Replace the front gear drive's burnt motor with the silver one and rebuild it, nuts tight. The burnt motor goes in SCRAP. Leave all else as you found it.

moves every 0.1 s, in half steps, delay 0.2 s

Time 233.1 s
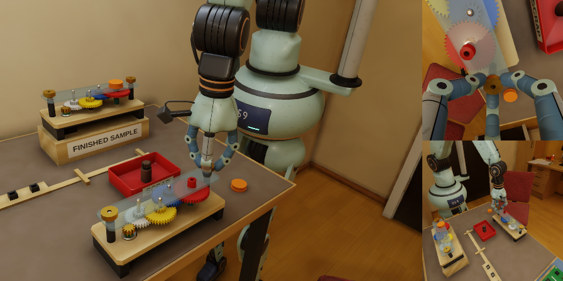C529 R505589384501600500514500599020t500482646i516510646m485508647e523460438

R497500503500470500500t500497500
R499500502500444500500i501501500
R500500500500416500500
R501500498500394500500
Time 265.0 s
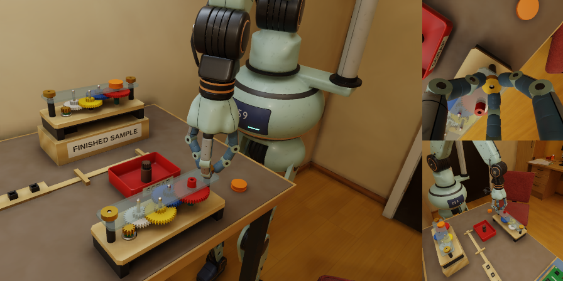C529 R505590383501600500567499426019t500482646i515508646m487510646e523461437

R499500502500614500500
R499500502500618500500
R500500503500618500500t500514493i482490489m515486490
R502500501500618500500
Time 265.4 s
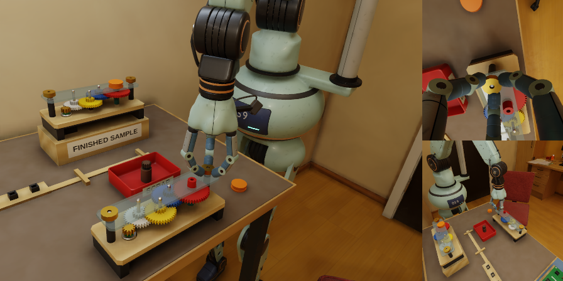C529 R505590383500600500486500401019t500482646i515508646m487510646e523461437

R502500501503616500500
R502500501503616500500
R502500501500616500500
R502500501500614500500
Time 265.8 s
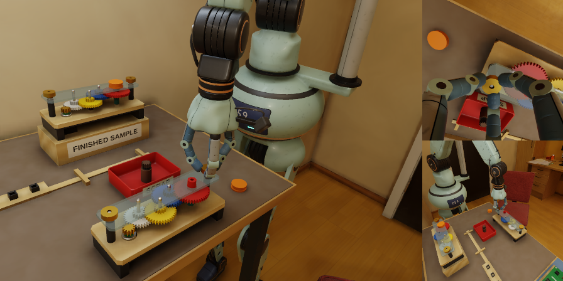C529 R505590383501600500415501448019t500482646i514509646m486510646e523461437

R502500501502618501500
R502500501502616501500
R503500500500616500500
R503500500500618500500
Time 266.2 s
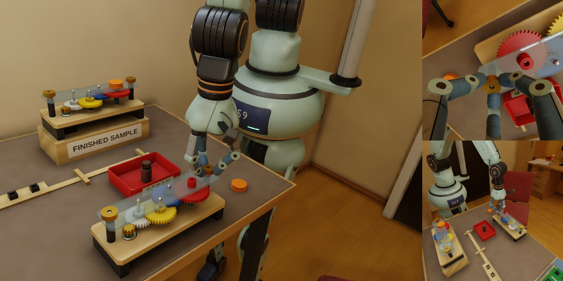C529 R505590384501600500405501532019t500482646i514508646m486510646e523461437

R503500500502618501500
R501500498502614501500i482492490m514485490
R501500498500608500500
R500500497500570500500i480493489m512483490
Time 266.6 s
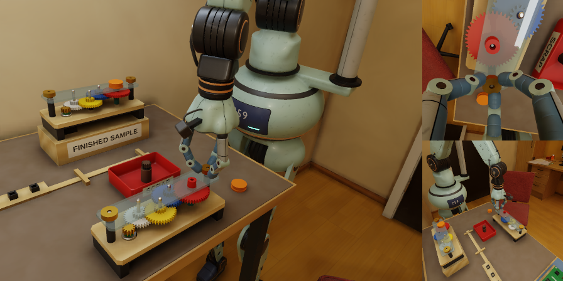C529 R505590384501600500463500593019t500482646i515507646m487511646e523461437

hold
Ri479495489m510481490
hold
Rt500511495i485495493m510488493
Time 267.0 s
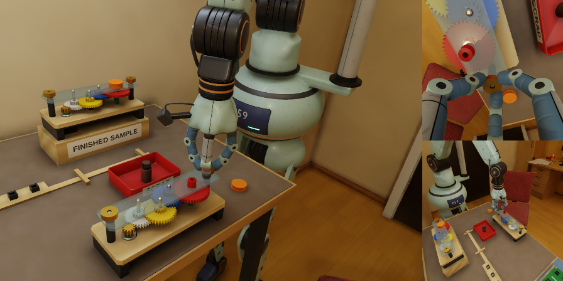C529 R505590384501600500513500599019t500482646i516506646m489512646e523461437

Rt500504498i494499498m503495498
Rt500499500i501500500m499500500
Rt500497500i502501500m497501500
R500496500t500495500i504502500m495501500
R502484501t500488500i510508500m487503500
R503470503500492500500t500491500i509508500m485502500
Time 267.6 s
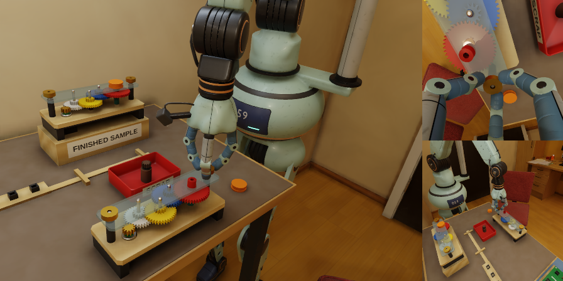C529 R505590384501600500513500599024t500479646i518507646m487515646e523461437

R514468514500460500500i505506500m490501500
R526476528500426500500m496500500
R534488534500408500500
R534498534500402500500
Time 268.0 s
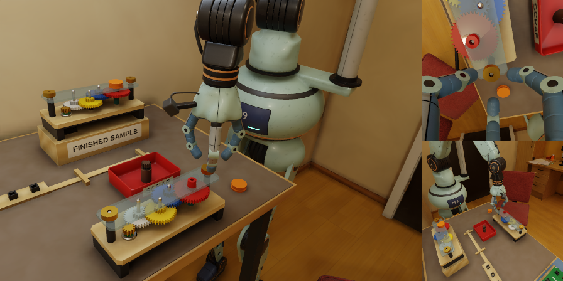C529 R507585386501600500493500600045t500470646i527515646m473516646e525457440

R534506534498402499500
R535510535500402497500
R533518536501402498500
R533524536500402500500
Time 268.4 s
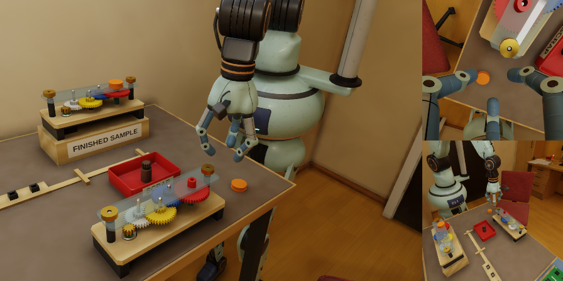C529 R515585393500600499428501569045t500470646i526515646m473516646e529453445

R534528534500402500500m500499500
R535538533500404500500
R525562524500432500500
R512582513500462497500
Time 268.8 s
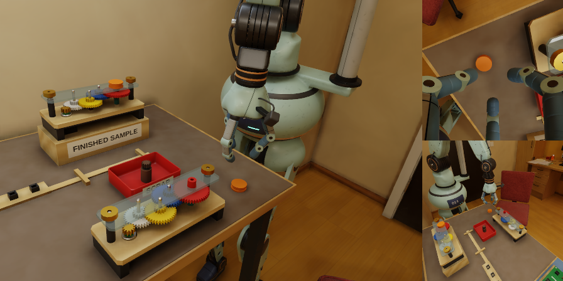C529 R522590401500600500400500502045t500470646i526515646m473516646e531452445

R505574504501484498500t500500501m500500501
R502548501500496500500
R502524501
hold
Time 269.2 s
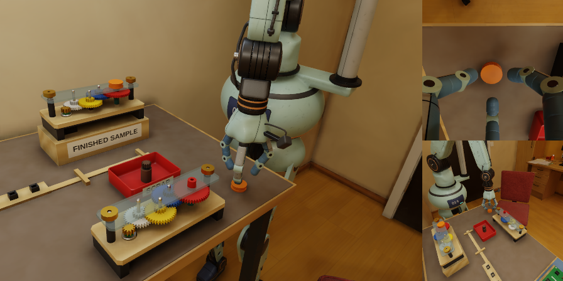C529 R525605403501600501403501476045t500470647i526515646m473515646e530460436

hold
hold
R499512502
R499522504
R500526503
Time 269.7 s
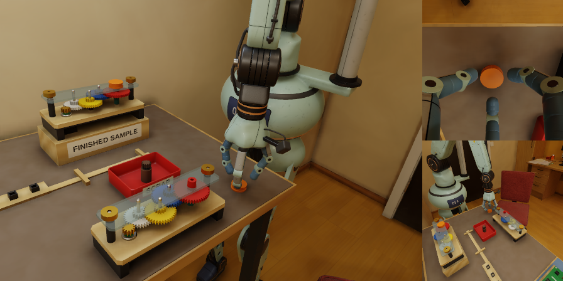C529 R525607404501600500403501476045t500470647i526515646m473515647e529462434

R500522500
R500514500
hold
hold
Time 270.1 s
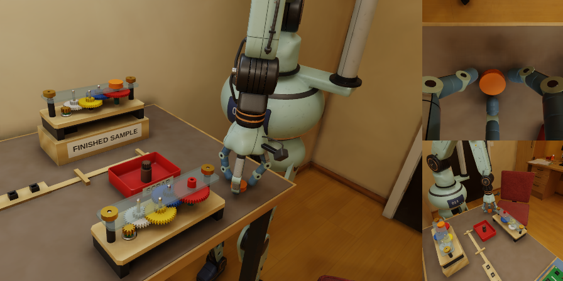C529 R525612404501600500403501476045t500470647i526515646m473515647e528466430

Rt500506500i496498500m505497500
hold
Rt500506500m505497500
R500500500500498500500t500506499i496498500m505497499
Rt500506500i496498501m505497500
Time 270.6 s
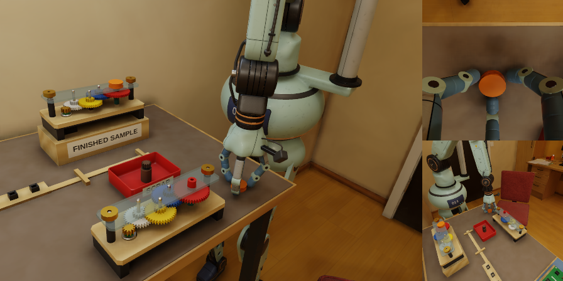C529 R525612404501600500403501476038t500474647i524514646m476514647e528466430

R500498500t500501500i499500500m501500500
R500486500t500504498i495497497m506497497
R500472500500502500500t500508496i489494494m512493494
R500458500t500511495i486492493m515491493
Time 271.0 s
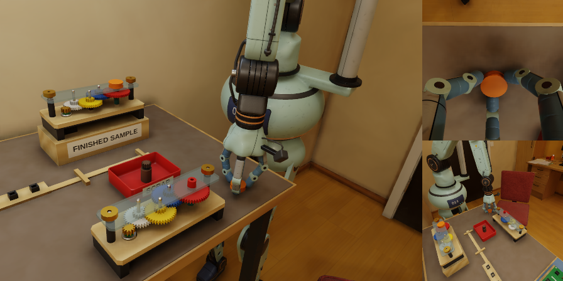C529 R525612404501600500403501476033t500478648i522513648m478512648e528466430

R500452500m513492494
R499448502i488493495
R498446499
R488442487
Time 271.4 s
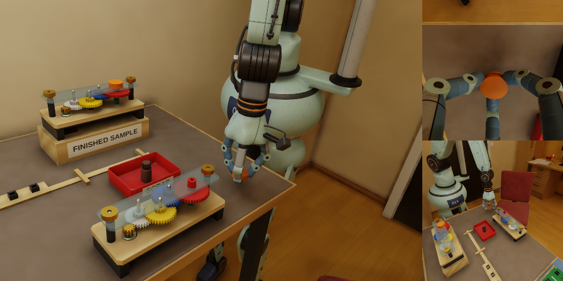C529 R525604404501600500403501476028t500479646i520512645m481511646e530460436

R473438469
R458440451
R445442435
R436454427
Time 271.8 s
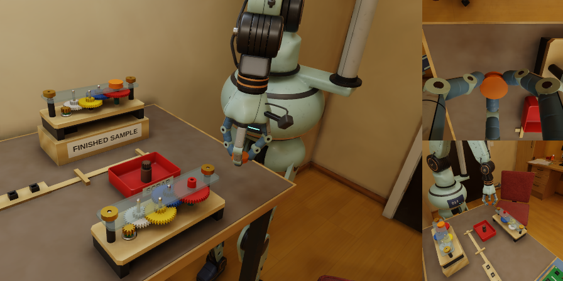C529 R522591401501600500403501476028t500479646i520512645m481511646e531453444

R433466424
R433474422
R437478426
R452484446
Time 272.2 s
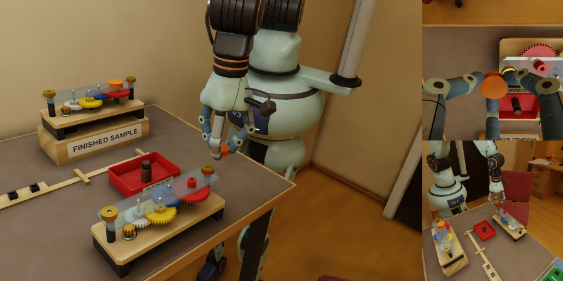C529 R509581386501600500403501476028t500479646i520512645m481511646e527455443

R469490466
R487496484
hold
R500500500
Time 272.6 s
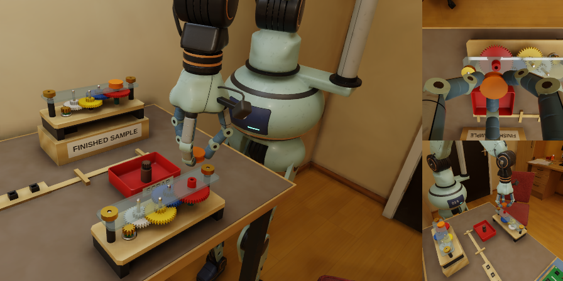C529 R498577373501600500403501476028t500479646i520512645m481511646e522461438

hold
R500502500
R500512500
R502526501500500497500
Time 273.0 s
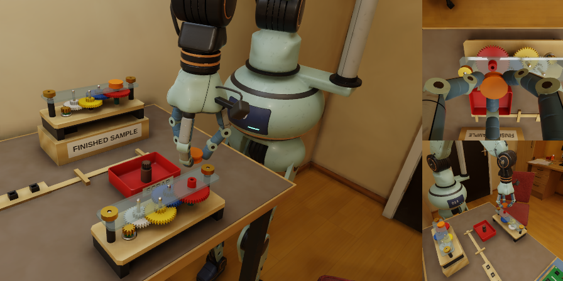C529 R498577373501600500403501476028t500479646i520512645m481511646e522461437

R503538500501500496500
R501544498503500497500
R500538500501500498500
R502524501
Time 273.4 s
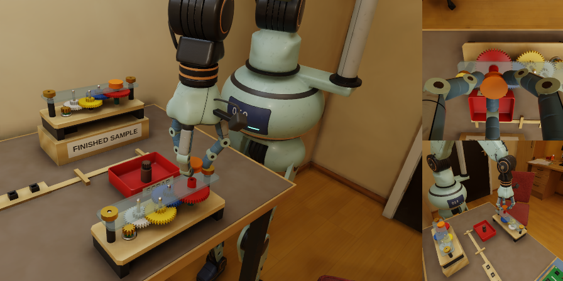C529 R498583373503600501403503476028t500479646i520512645m481511646e521463435

R502510501
hold
hold
hold
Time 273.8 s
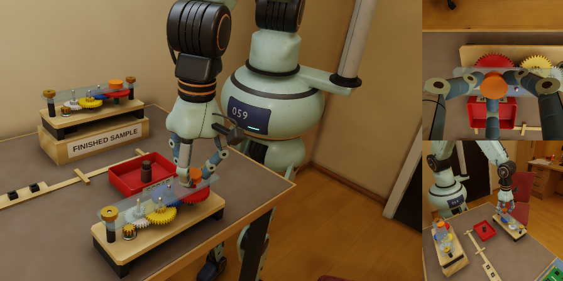C529 R498588373503600501403503476028t500479646i520512645m481511646e520466433

R500502500500498500500
R500504500500488500500
R500504500500478500500
R500502500500464500500
R500502500500460500500
R500502500500492500500
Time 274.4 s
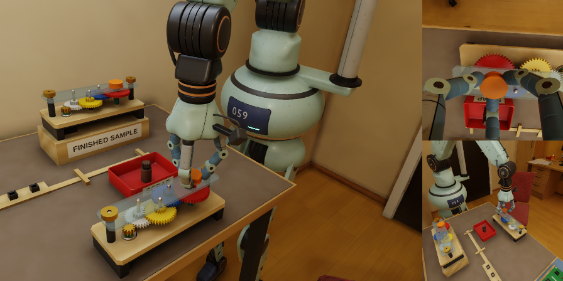C529 R498588373503600501405503468028t500479646i520512645m481511646e520467433

R500502500500530500500t500510496i489492495m510493495
R500502500500544500500
R500502500500538500500
R500504500
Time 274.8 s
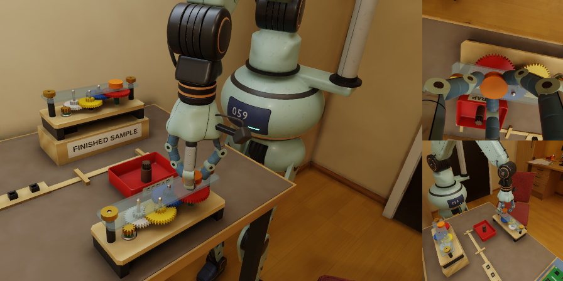C529 R498589373503600501407503463028t500479646i520511645m481511646e520467432

R500504500500500500500
R500502500500494500500
hold
hold
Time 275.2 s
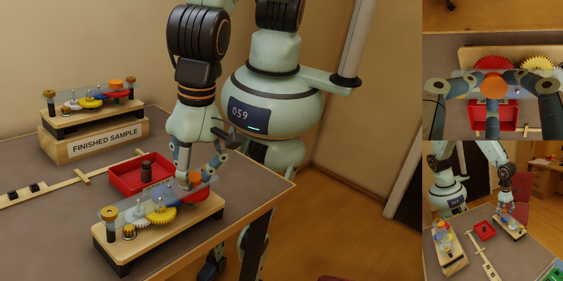C529 R498589373503600501403503478028t500479646i520511645m481511646e520467432

R500504500
R500506500
R500506500
hold
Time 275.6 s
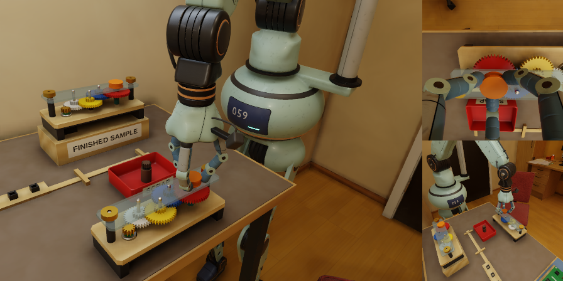C529 R498590373503600501403503477028t500479646i520511645m481511646e519467432

hold
R500500500t500508497i491495497m508495497
Rt500503499i497498499m503498499
R500500500500498500500t500499500i501500500m499500500
R500498500t500497500i503501500m497501500
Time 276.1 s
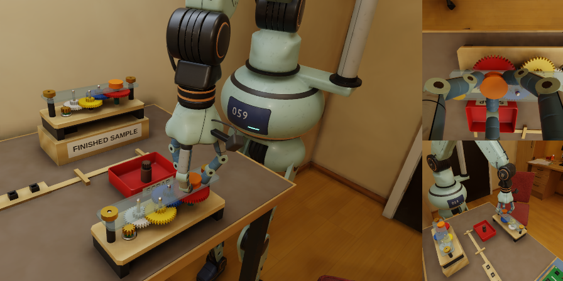C529 R498590373503600501403503477028t500479646i521511646m481511646e519468432

R500492500500500500500t500495500i504502500m496502500
R500484500
R498480499499502502500t500496500i501501500
R498480499499502504500m498501500
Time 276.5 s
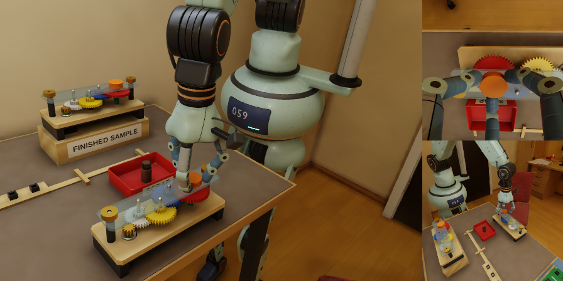C529 R498589373503600501403503476036t500475646i524513646m478512646e520467432

R498486499499500504500t500498500i500501500m499501500
Rm499501500
hold
hold
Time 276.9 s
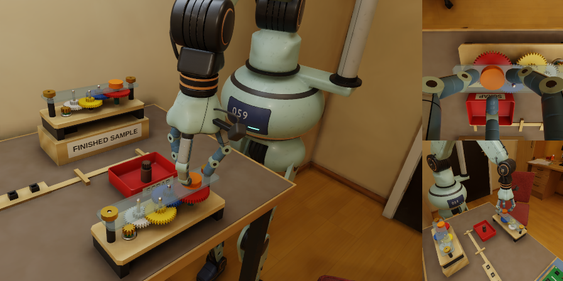C529 R498586373501600500403501476040t500472646i525514646m476513646e521465434

Rt500511500i491495500m510495500
hold
Rt500511500i491494500m510495500
R500500500500498500500t500504498i496497498m504497498
Rt500513494i484491491m516491491
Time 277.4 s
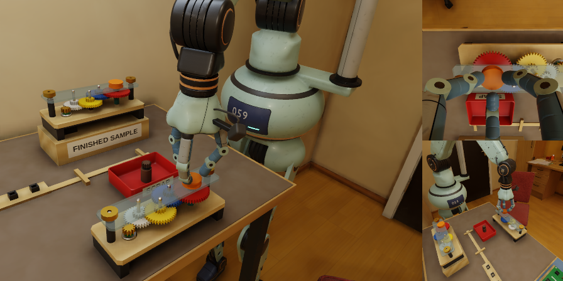C529 R498586373501600500403501476024t500481646i518510646m483510646e521465434

Rt500504499i495498498m505497498
Rt500512494i485491491m515491491
Rt500518489i478488484m522487483
Rt500498501i501501502m499501502
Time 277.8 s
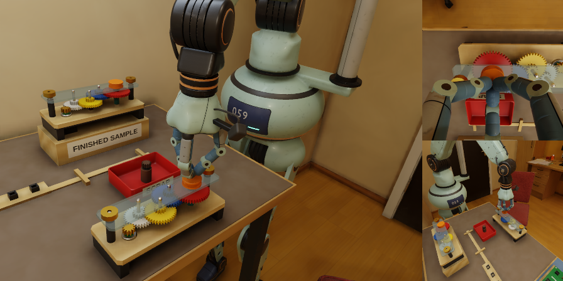C529 R498586373501600500403501476002t500490643i508505642m493504642e521465434

R500502500t500495503i505504504m495503504
R500506500t500493503i507504504m494504504
R500512500500502500500t500495503i505504504m494504504
R500514500m496503502
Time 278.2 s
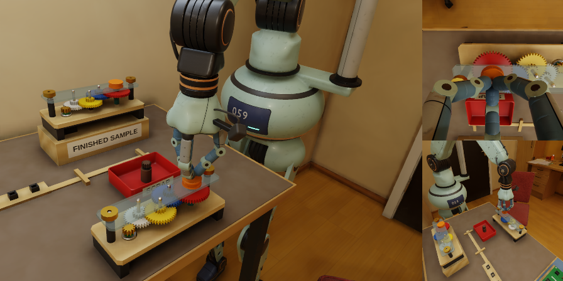C529 R498586373501600500403501476004t500489644i509505644m492504644e521465434

R500516500t500498501i501501501m499501501
R500520500t500503499i496497498m504498498
Rt500506497i491495495m509495495
R500514500t500507497
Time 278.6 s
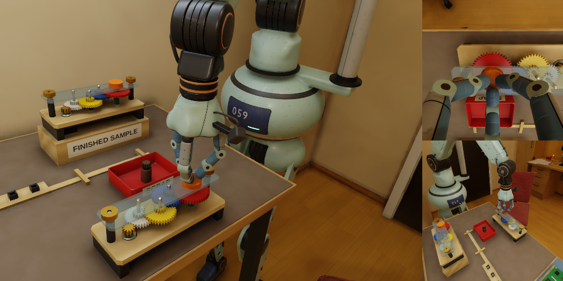C529 R498587373501600500403501476009t500487645i511506645m490506645e520466433

R498506499i494496496m506496496
R496496499t500493505i506504504m493504504
R496488499t500492505
Rt500492504
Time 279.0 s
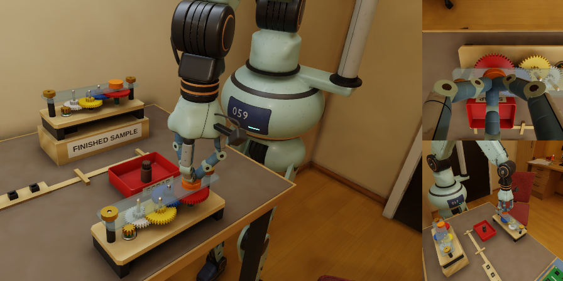C529 R498588373501600500403501476000t500491643i507503643m494503643e520466433

R500494500t500498501i503502501
Rt500501499
R500500500
hold
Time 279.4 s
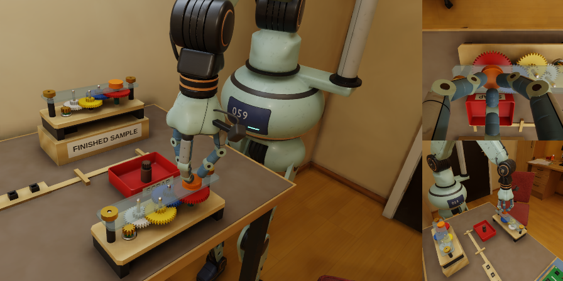C529 R498586373501600500403501476014t500483648i512507646m487507647e521465434

hold
Rt500498500i502501500m498502500
Rt500486500i513507500m487508500
Rt500485500i513508500m487508500
R500500500500498500500
hold
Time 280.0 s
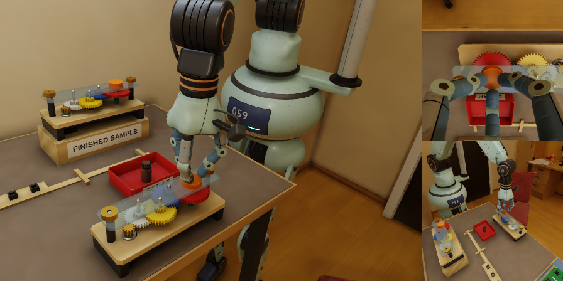C529 R498586373501600500403501476021t500481647i516509646m484509647e521465434

hold
hold
R500502500
R500508500
R500514500500502500500
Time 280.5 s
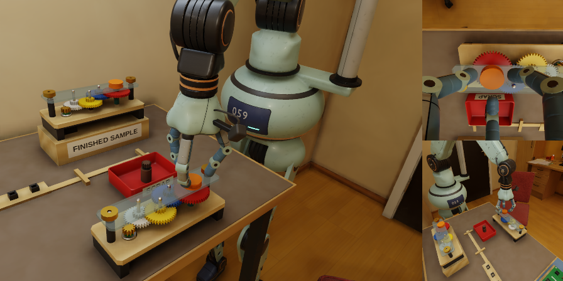C529 R498586373501600500403501476045t500469646i526515646m474515647e521465434

R500518500
R500518500
hold
R500504500
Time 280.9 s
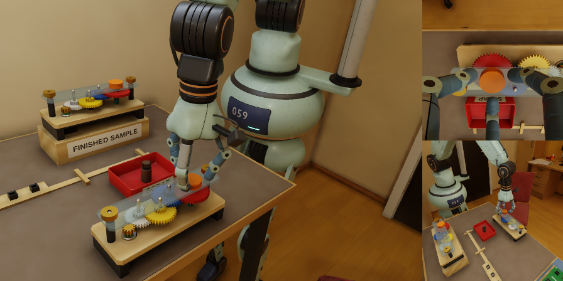C529 R498589373501600500403501476045t500469646i526515646m474515647e520466433

hold
hold
Rt500505500i496497500m505497500
hold
Rt500505500
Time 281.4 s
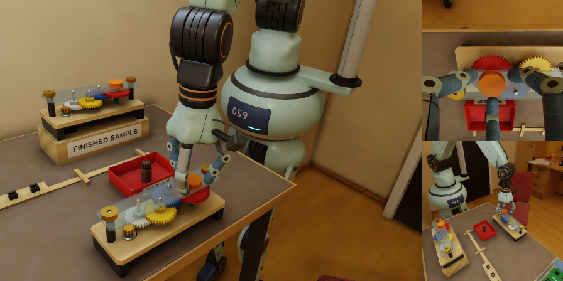C529 R498590373501600500403501476045t500470646i526515646m474515647e520467432

R500500500500498500500t500505500i496498500m505497500
Rt500505500i496498500m505497500
Rt500499500i496498500m505497500
R500496500t500502499i499499499m502499499
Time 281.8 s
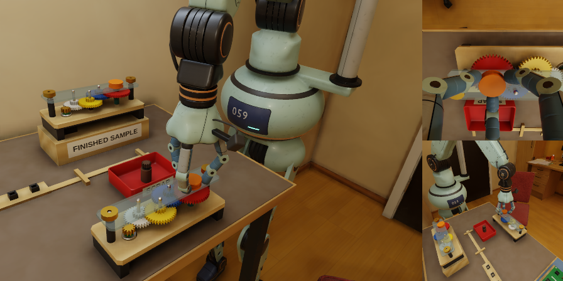C529 R498590373501600500403501476033t500475647i522512647m479512647e520467432

R500494500500502500500t500506498i495497498m506496497
Rt500510497i491495496m510494495
Rt500511496i489494495m512493494
Rt500509496i489494495
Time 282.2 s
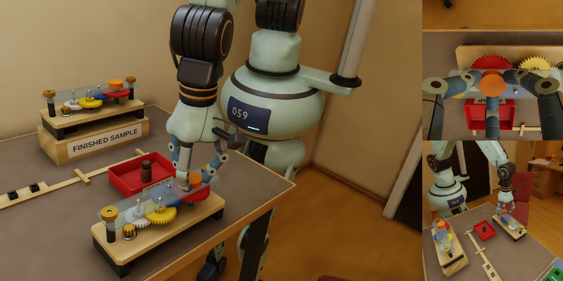C529 R498589373501600500403501476031t500476647i521512647m481511647e520467432

hold
hold
R498504499
R498506499
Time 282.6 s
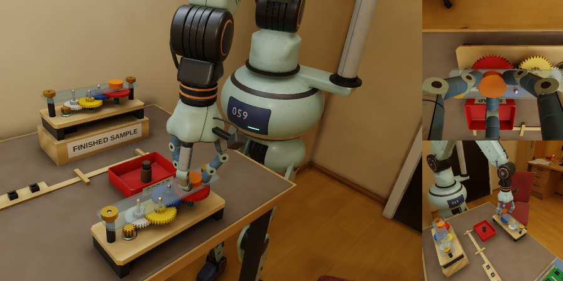C529 R498589373501600500403501476029t500477646i520511646m482511646e520467432

R500506500
hold
R500500500
hold
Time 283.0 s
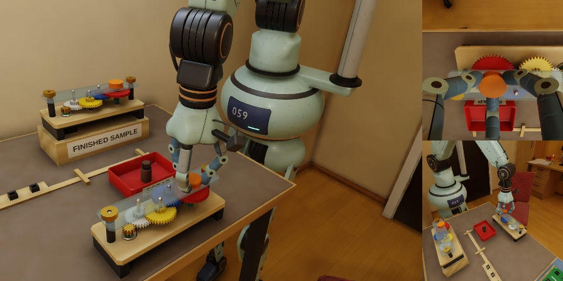C529 R498590373501600500403501476029t500477646i520511646m482511646e520467432

Rt500507498i492496497m507495497
Rt500502499i497498499m503498499
Rt500499500i501500500m499501500
Rt500497500i503502500m498502500
R500498500t500495500i504503500m496502500
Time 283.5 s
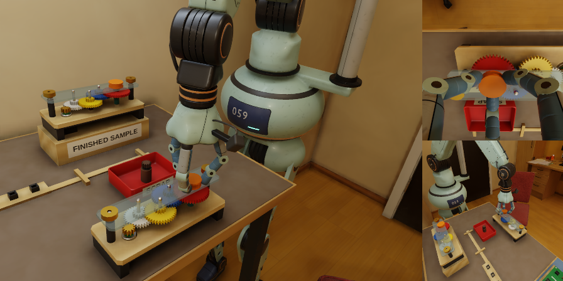C529 R498590373501600500403501476030t500476646i520511646m481511647e520467432

R500482500t500494500i506504500m493504500
R500464500t500496500i504502500m494503500
R500438500
R500418500
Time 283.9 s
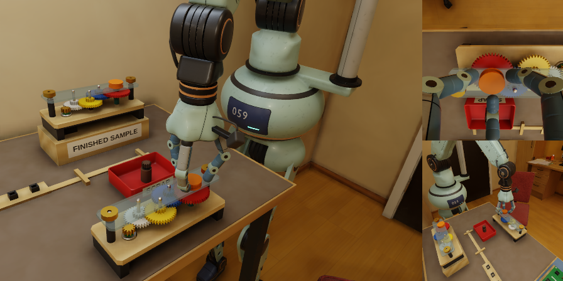C529 R498588373501600500403501476042t500470646i525515646m476514647e520467433

R499410502
R499414502
R500434500
R500454500
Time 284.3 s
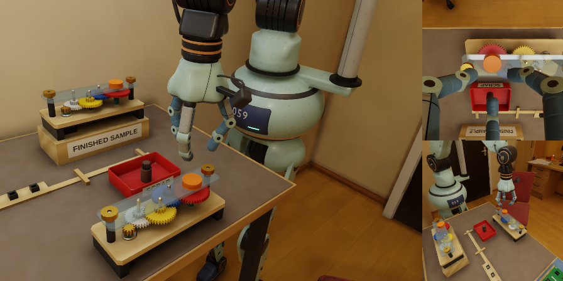C529 R498570373500600500403500476045t500470646i526515646m473515647e523459439

R500476500
hold
hold
hold
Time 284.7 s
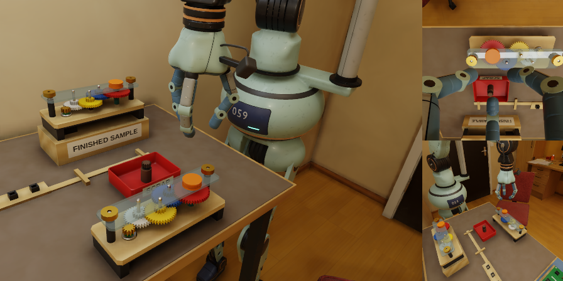C529 R498562373501600500403500476045t500470646i526515646m473515647e525455443

hold
hold
hold
hold
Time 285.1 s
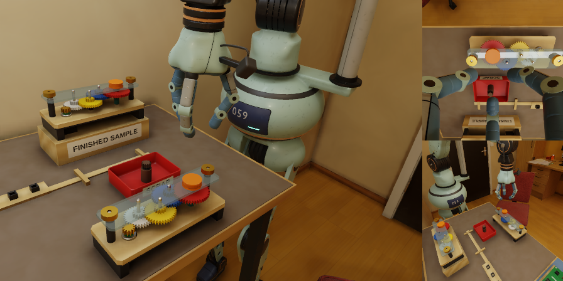C529 R498562373501600500403501476045t500470646i526515646m473515647e525455443

hold
hold
hold
hold
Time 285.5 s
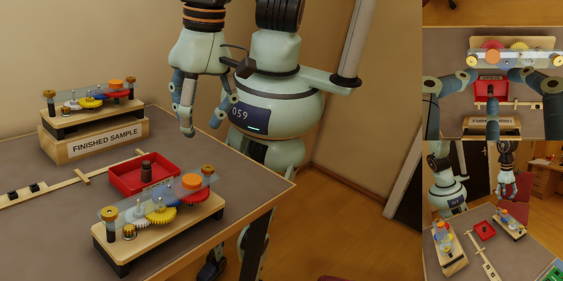C529 R498562373501600500403501476045t500470646i526515646m473515647e525455443

done
